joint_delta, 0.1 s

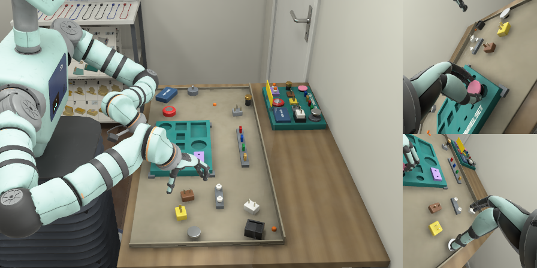R joints 41 84 -26 119 99 -69 33, 484 -286 948, 0 0 -100, 85 52 0, 81, tips 13 -10 103, 18 89 104, 3 89 105. L joints 67 13 -67 115 68 -138 126, 399 -78 868, 12 8 -99, -96 27 -10, 31, tips 12 -16 105, 18 -60 105, 3 -60 106. Torso joints 205. Base. Camera 513 -1069 1670, 1 81 -59, 100 -2 -1

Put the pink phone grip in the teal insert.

Rt500500500 L498497495486494508495485t500488498i500507498m501504499 B500500500
